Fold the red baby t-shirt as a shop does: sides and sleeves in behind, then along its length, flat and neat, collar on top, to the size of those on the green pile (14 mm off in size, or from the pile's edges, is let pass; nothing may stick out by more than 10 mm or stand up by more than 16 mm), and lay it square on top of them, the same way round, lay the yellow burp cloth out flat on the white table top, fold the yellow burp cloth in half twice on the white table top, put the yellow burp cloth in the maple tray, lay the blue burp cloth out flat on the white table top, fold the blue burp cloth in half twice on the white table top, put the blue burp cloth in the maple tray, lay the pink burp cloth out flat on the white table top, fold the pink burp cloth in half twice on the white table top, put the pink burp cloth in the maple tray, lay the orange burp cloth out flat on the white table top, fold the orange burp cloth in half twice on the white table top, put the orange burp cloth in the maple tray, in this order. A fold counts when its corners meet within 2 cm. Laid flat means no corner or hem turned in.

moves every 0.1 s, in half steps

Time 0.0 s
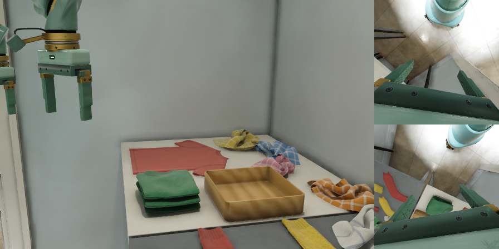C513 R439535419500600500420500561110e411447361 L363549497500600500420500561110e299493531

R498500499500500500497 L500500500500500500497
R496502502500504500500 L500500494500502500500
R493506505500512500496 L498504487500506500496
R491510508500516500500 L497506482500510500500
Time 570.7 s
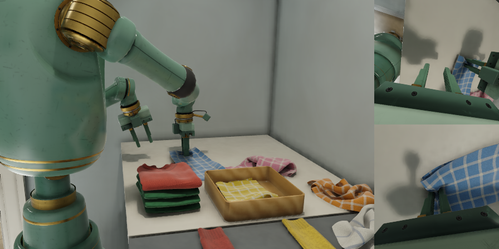C513 R499603557504600495525494403013e495525491 L462589547529594517593468520036e383564559

R501504493500500500496
R502504491
R502504494500500500497
R502504494
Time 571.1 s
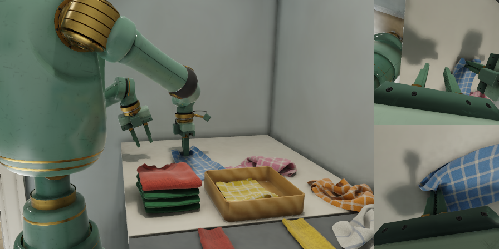C513 R500603556504600495525495403004e496526490 L462589547529594517593468520036e383564559

R502504494
hold
hold
hold
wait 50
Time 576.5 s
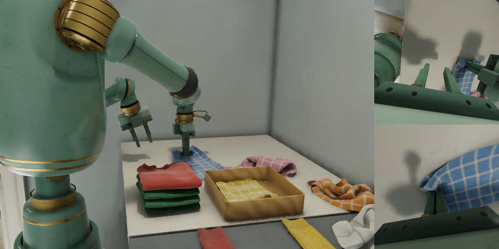C513 R500603556504600496525495403003e497526490 L462589547529594517593468520036e383564559

R502490494504500501500
R504478493509500502500
R505468491510500503500
R505464488510500503500
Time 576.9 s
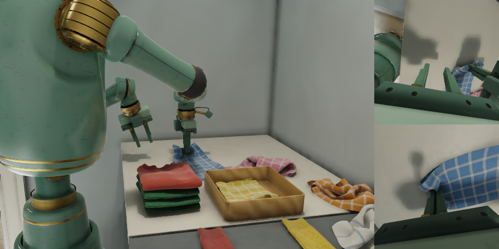C513 R501599554502600501525500403003e502525484 L462589547529594517593468520036e383564559

R503462487512500505500
R504462485515500504500
R506464481515500504500
R507466477515500504500
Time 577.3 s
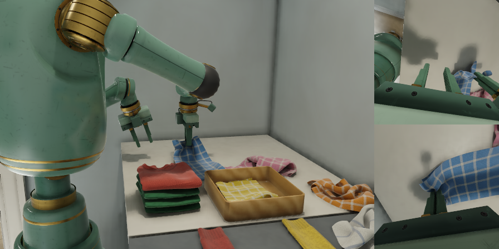C513 R502589550499599513525513404003e510523474 L462589547529594517593468520036e383564559

R509466474515500504500
R511466468513498506500
R512470461513498506500
R515472455516498506500
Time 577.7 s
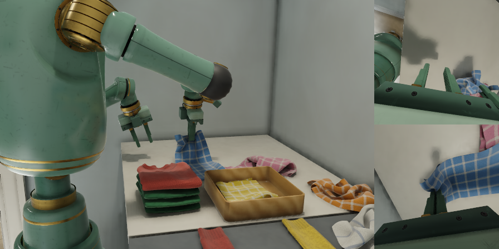C513 R504582543496597524525524406003e516522460 L462589547529594517593468520036e383564559

R519476450516498506500
R521480450515498504500
R520490451509498502500
R517500455502498501500
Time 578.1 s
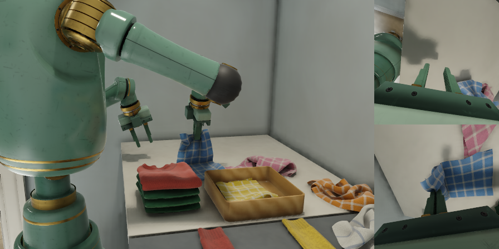C513 R509579532493594533526533409003e519521443 L462589547529594517593468520036e383564559

R516510453496498502500
R517518455493498499500
R519524456491498498500
R516528459491498498500
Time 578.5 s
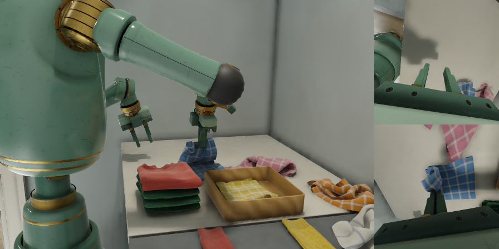C513 R513583522493596528528528408003e520521436 L462589547529594517593468520036e383564559

R514530462491498498500
R511528468490500497500
R512528473488500495500
R511530478488500495500
